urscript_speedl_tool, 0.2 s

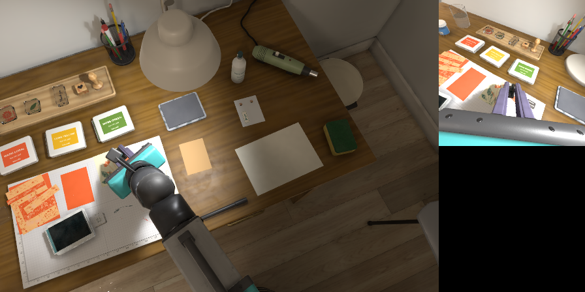R -255 820 271, -51 69 52, 71 0 70, 15. Camera 900, 1 94 33, 100 -1 0

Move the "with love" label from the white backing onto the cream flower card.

speedl(in_tool([-0.033, -0.127, 0.060, 0.11, 0.01, -0.11]), a=5)
rq_move(229)
